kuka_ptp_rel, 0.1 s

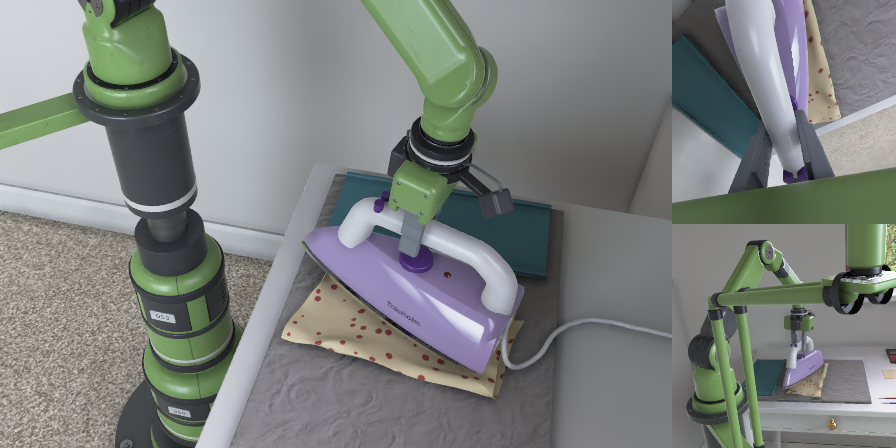R joints -23 45 87 -18 63 -22, 411 177 137, -9 -5 -99, 48 -88 0, 29. Camera 890 -212 769, -61 36 -70, 51 86 0

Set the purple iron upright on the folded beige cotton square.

PTP_REL {A1 0.00, A2 0.93, A3 -1.83, A4 0.00, A5 1.23, A6 -1.15}
GRIP(0.0)
